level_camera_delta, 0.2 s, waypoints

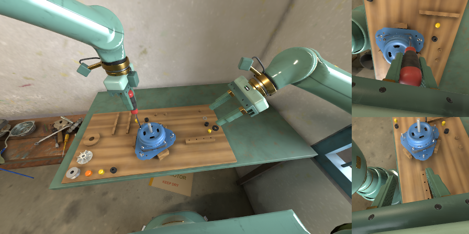R 131 277 255, -70 70 -9, -12 1 99, 58. L -160 283 313, 0 100 0, 3 0 100, 29. Base. Camera 524, 0 75 66, 100 0 0

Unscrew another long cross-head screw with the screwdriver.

R500500500500500500500 L498495496500539500471 B500500500
